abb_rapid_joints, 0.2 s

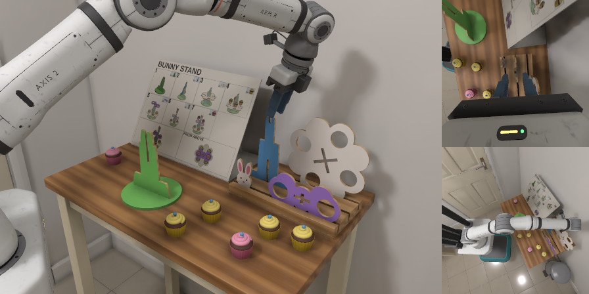R joints -3 49 57 19 82 66, 722 106 234, -14 31 -94, 92 40 0, 30. Torso joints 505. Base. Camera 209 -640 553, 40 81 -42, 90 -44 0
MoveAbsJ [-3.1,49.1,56.6,18.7,82.0,65.9], vmax, fine, tool0;
g_MoveTo 30.2;
Set_torso [505.0];
Set_base [0.0,0.0,0.0];

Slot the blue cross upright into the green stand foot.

MoveAbsJ [-3.5,49.3,59.3,19.4,78.9,65.1], vmax, fine, tool0;
Set_base [-0.2,0.0,0.0];
